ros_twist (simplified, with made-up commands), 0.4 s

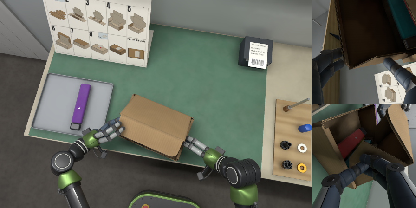R 498 30 890, 40 81 -42, 19 38 91, 0, tips 0 -1 143, 12 1 145, -12 3 145. L 519 279 910, 63 -76 19, 48 19 -86, 68, tips 0 44 145, 12 -42 147, -12 -42 146. Base. Camera 391 128 1760, 25 4 -97, 19 -98 1

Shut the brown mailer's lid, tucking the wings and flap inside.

right_twist: {linear: {x: 0.000, y: 0.000, z: 0.000}, angular: {x: 0.00, y: 0.00, z: 0.00}}
right_gripper: {position: 0.000}
right_thumb: {thumb_x: 0.000, thumb_y: 0.000, thumb_z: 0.000}
right_index: {index_x: 0.000, index_y: 0.000, index_z: 0.000}
right_middle: {middle_x: 0.000, middle_y: 0.000, middle_z: 0.000}
left_twist: {linear: {x: 0.000, y: 0.000, z: 0.000}, angular: {x: 0.00, y: 0.00, z: 0.00}}
left_gripper: {position: 0.066}
left_thumb: {thumb_x: 0.000, thumb_y: -0.003, thumb_z: 0.003}
left_index: {index_x: 0.000, index_y: -0.004, index_z: -0.001}
left_middle: {middle_x: 0.000, middle_y: 0.000, middle_z: 0.000}
cmd_vel: {linear: {x: 0.000, y: 0.000}, angular: {z: 0.000}}
